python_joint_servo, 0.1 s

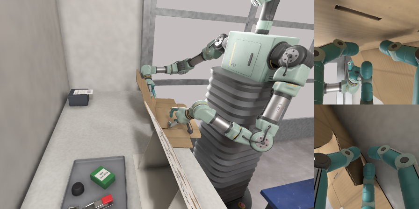R joints 20 50 -14 74 -112 102 -117, 457 -357 40, 12 74 -66, -13 -65 -75, 18, tips 0 -19 147, 14 3 147, -13 12 146. L joints 18 12 -40 107 -154 79 66, 416 -89 30, 18 -76 -63, 77 51 -39, 30, tips 0 29 143, 20 -10 141, -16 -9 140. Torso joints 465. Base. Camera 861 666 549, -37 -82 -44, -92 37 8
right.servo_j([0.347, 0.864, -0.242, 1.292, -1.963, 1.789, -2.047])
right.gripper.move(0.018)
right.move_thumb(0.000, -0.019, 0.147)
right.move_index(0.014, 0.003, 0.147)
right.move_middle(-0.013, 0.012, 0.146)
left.servo_j([0.312, 0.214, -0.699, 1.861, -2.693, 1.377, 1.157])
left.gripper.move(0.030)
left.move_thumb(0.000, 0.029, 0.143)
left.move_index(0.020, -0.010, 0.141)
left.move_middle(-0.016, -0.009, 0.140)
torso.move(0.465)
base.move(0.000, 0.000, 0.000)

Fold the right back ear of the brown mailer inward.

right.servo_j([0.112, 0.803, -0.015, 1.666, -2.057, 1.659, -1.470])
right.gripper.move(0.016)
right.move_thumb(0.000, -0.017, 0.147)
right.move_index(0.013, 0.006, 0.147)
right.move_middle(-0.013, 0.010, 0.146)
left.servo_j([0.312, 0.214, -0.698, 1.858, -2.692, 1.375, 1.154])
left.gripper.move(0.058)
left.move_thumb(0.000, 0.041, 0.147)
left.move_index(0.036, -0.021, 0.147)
left.move_middle(-0.036, -0.021, 0.147)
